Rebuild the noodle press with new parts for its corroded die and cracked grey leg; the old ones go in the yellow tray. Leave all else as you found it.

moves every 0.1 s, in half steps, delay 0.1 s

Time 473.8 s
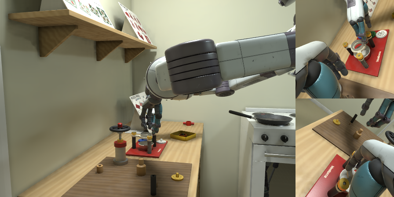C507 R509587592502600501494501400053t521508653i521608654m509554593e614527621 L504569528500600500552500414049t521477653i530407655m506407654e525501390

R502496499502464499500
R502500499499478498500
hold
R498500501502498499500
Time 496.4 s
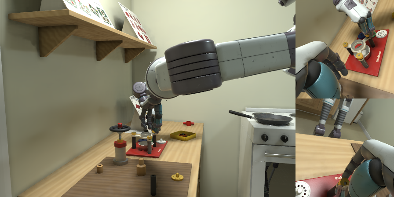C507 R509588592500600500559500419009t526538653i524580654m509556580e596511614 L504569528500600500552500414049t521477653i530407655m506407654e525501390

Rt496495500i499502500m500500507
Rt500500501i500499500m500501504
R502500499500504500500m500500503
R502500499500524500500t501502500m500500502
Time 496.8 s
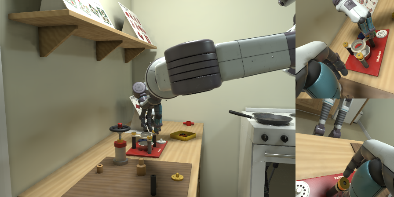C507 R509588592500600500559500419021t521529653i523586654m509556589e596511614 L504569528500600500552500414049t521477653i530407655m506407654e525501390

R500500500500548500500m500500502e540504534
R501500502500570500500t500501500m500500502e562504551
R502500504498586501500e584506563
R504500503498594501500m500499501e596506565
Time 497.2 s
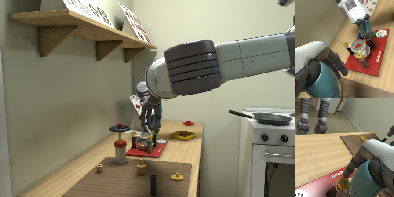C507 R509588592501600501523501403019t521531653i523585654m509555591e608512623 L504569528500600500552500414049t521477653i530407655m506407654e525501390

R501496502499596503500m500499501e599500562
R500496500497594504500e596494556
R502498499497590504500e588484549
R502500499497582504500e570470541
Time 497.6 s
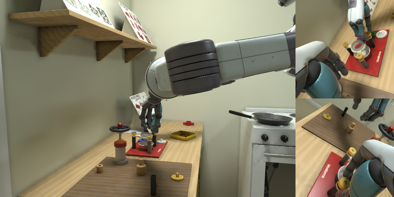C507 R509588592502600501464502407018t521531653i523585654m509554592e622511632 L504568528500600500552500414049t521477653i530407655m506407654e525501390

R502500499499572503500e551464530
R500502500499564503500e539468523
R502502499499560503500e530472519
R502502499499558503500e527488513
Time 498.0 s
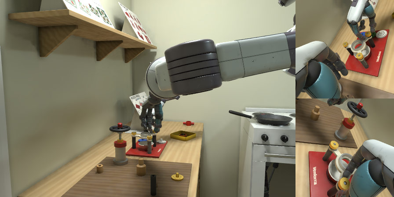C507 R509588592501600500421501439018t521531653i523585654m509554592e632505638 L504568528500600500552500414049t521477653i530407655m506407654e525501390

R502502499501558502500e523510506
R502502499501558502500
R502502499501560502500
R499500498500562500500
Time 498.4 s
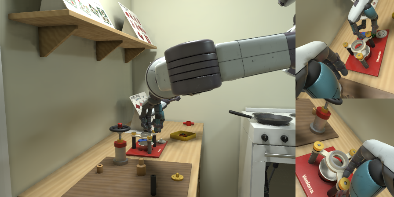C507 R509588592501600500401501483018t521531653i523585654m509554592e637506640 L504568528500600500552500414049t521477653i530407655m506407654e525501390

R499498498500566500500
R499500498503576501500e477526485
R499500498503586501500e460528478
R496498497503592501500e443532468
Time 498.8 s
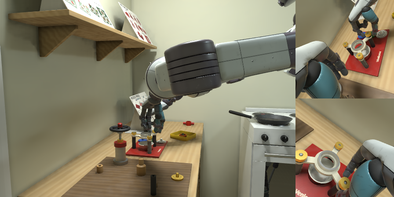C507 R509588592500600498406501534018t521531653i523585654m509554592e633511637 L504568528500600500552500414049t521477653i530407655m506407654e525501390

R499502498504594498500e433534460
R499500498504596498500e424532451
R499502498504586498500e425530451
R499500498505566497500e441522458
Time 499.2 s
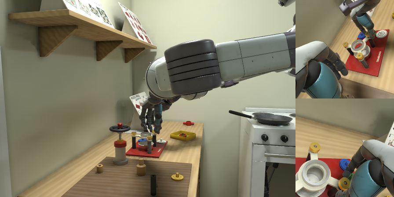C507 R509588592499600498449501586018t521531653i523585654m509554592e620518629 L504568528500600500552500414049t521477653i530407655m506407654e525501391

R502502499504542495500
hold
R503500501502506499500
hold
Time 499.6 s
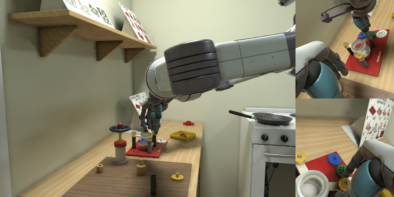C507 R509588592500600499472501596018t521531653i523585654m509554592e615520625 L504569528500600500552500414049t521477653i530407655m506407654e525501390

R500500500
hold
hold
Rt500503500i500499500
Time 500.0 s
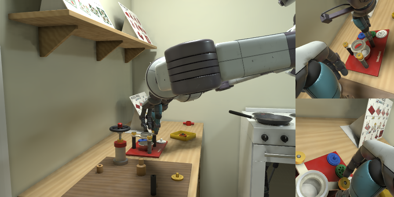C507 R509588592500600500473500596018t521531653i523585654m509554592e615520625 L504569528500600500552500414049t521477653i530407655m506407654e525501390

Rt500505500i500496500
Rt500505500
Rt500505500i500496500
Rt500504500i500496500
Rt500499500
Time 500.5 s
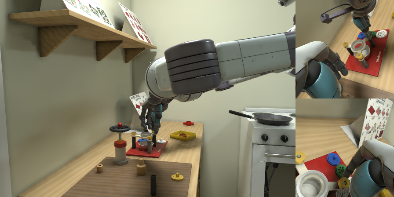C507 R509588592500600500473500596010t521537654i523581655m509554592e615520625 L504569528500600500552500414049t521477653i530407655m506407654e525501390

R500500500500492500500t500503499
R500500500500470500500t501509498i501493498m500500497
R500500500500446500500t501515496i502488496m500499496
R500500500500424500500i502487496m500500496e559470544
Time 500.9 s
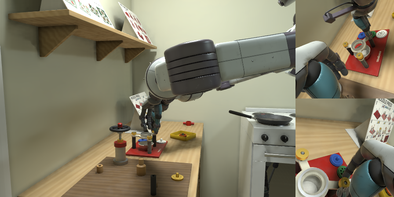C507 R509588592500600500453500588008t521538653i523579654m509554590e619518628 L504569528500600500552500414049t521477653i530407655m506407654e525501390

R500500500498410501500t501514496i502487497m500500496e569464548
R501500502496404502500m500500496e575466545
R501500502496406502500m500500496e567468538
R501500502496412502500t502514496i502487496m500500496e553470529
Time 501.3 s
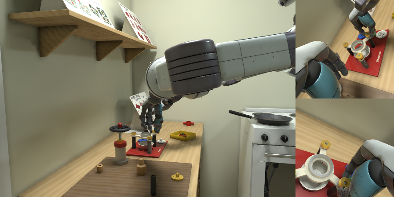C507 R509588592501600501408500540008t521538653i523579655m509554585e632511637 L504568528500600500552500414049t521477653i530407655m506407654e525501390

R500500500496416502500e533460521
R500500500496426500500m500500496e517456516
R500500500496438500500e505466509
R501500502496442500500e500478504
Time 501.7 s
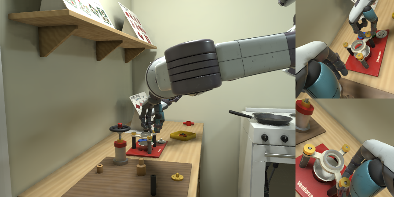C507 R509588592501600501401501487004t521541652i524577654m509554580e636503640 L504569528500600500552500414049t521477653i530407655m506407654e525501390

R501500502498444501500m500501498
R498500501498444501500
R498500501497444499500m500501499
R498500501497442499500e474510489
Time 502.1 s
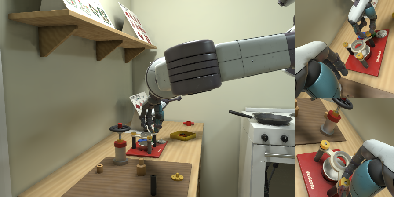C507 R509588592500600501412500452004t522542652i524576654m509555579e635502640 L504569528500600500552500414049t521477653i530407655m506407654e525501390

R498500501499438498500e467514483
R497500499499434498500e460524478
R497500499499428498500e449528470
R497500499499416498500e430526459
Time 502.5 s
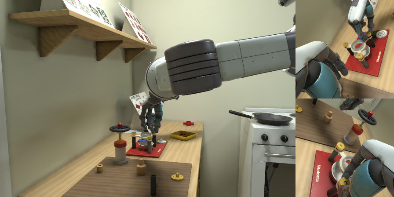C507 R509588592499600500443500418004t523542652i524576654m509555578e629505637 L504569528500600500552500414049t521477653i530407655m506407654e525501390

R497500499499408498500e414518450
R497502499499404498500e403510442
R497500499501404497500e399502435
R499500498503404496500e401496429
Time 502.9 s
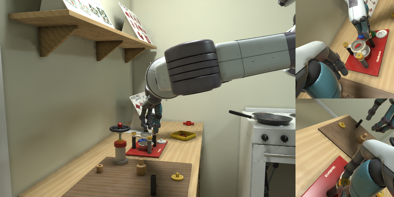C507 R509588592498600499515499401004t523542652i524577654m509555578e609509625 L504569528500600500552500414049t521477653i530407655m506407654e525501391

R499500498503418496500e415492435
R499500498503440496500
R499496498504464495500
R501492497t499511497
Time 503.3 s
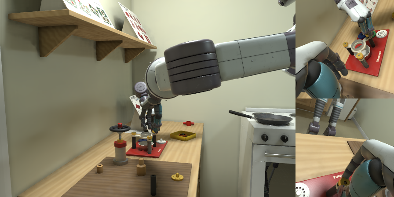C507 R509588592499600498557499418004t523542652i524576654m509555578e597508615 L504569528500600500552500414049t521477653i530407655m506407654e525501391

R501490497504496498500
hold
hold
hold
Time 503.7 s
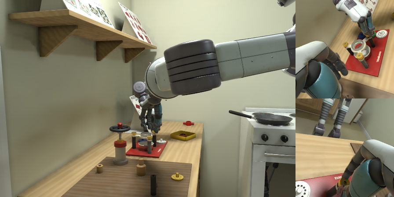C507 R509587592500600500559500419004t523541652i524577654m509555578e596508615 L504569528500600500552500414049t521477653i530407655m506407654e525501390

hold
hold
R501500497
R501504497t499509497i501492498
Rt500503499i501497499
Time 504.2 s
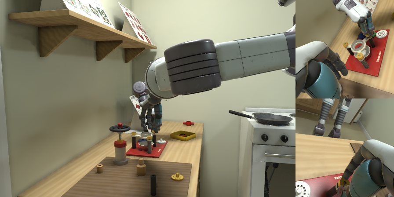C507 R509587592500600500558500419004t522541653i524576654m509555578e596508614 L504568528500600500552500414049t521477653i530407655m506407654e525501390

Rt500499500i500501500
hold
Ri500501500
R500502500t499500500i500501500
Rt499498500i499503500
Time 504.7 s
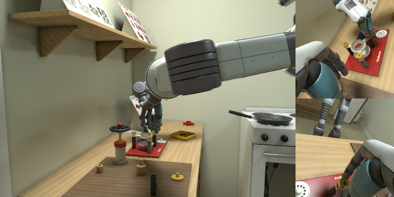C507 R509588592500600500559500419007t523539653i524578654m509555578e596508614 L504569528500600500552500414049t521477653i530407655m506407654e525501390

Rt499492500i499506500m500499504
Rt499491500i499506501m500500507
Rt499494500m500500507
R500500500500504500500t500498500m500500508
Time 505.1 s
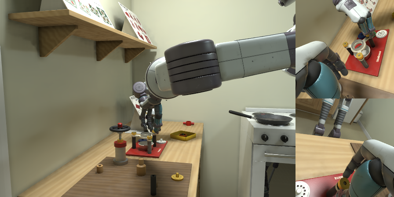C507 R509588592500600500559500419018t521531653i523584654m509555584e596508614 L504569528500600500552500414049t521477653i530407655m506407654e525501390

R500500500500522500500m500500503
R501498502500546500500m500500503e537502533
R502498504500570500500m500500503e562502551
R502498504498588501500m500499504e582504564
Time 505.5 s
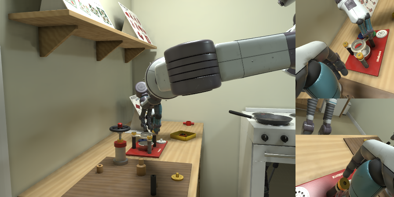C507 R509588592501600501531501405019t521530653i523585655m509555590e603509620 L504569528500600500552500414049t521477653i530407655m506407654e525501390

R503500501498594501500m499500502e594504566
R503498501497596504500m499500502e597496563
R501498502497594504500e596490556
R501496502497590504500m500500501e585478548
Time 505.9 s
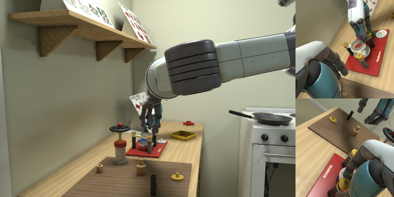C507 R509588592501600501464501407019t521530653i523585655m508554593e621507632 L504568528500600500552500414049t521477653i530407655m506407654e525501390

R502502499497580504500e565468539
R500498500499570503500e547460530
R500500500499564503500e533460521
R500500500499558503500
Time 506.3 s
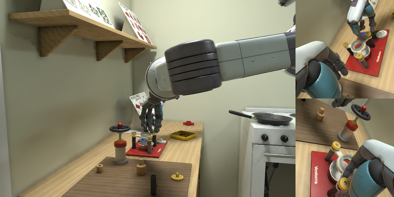C507 R509588592501600500421501439019t522530653i523585655m509554593e631500639 L504569528501600500552500414049t521477653i530407655m506407654e525501390

R502500499501554502500
R504502498501552502500e522502507
R504500498501554502500e527534504
R503502501500558500500e521544502
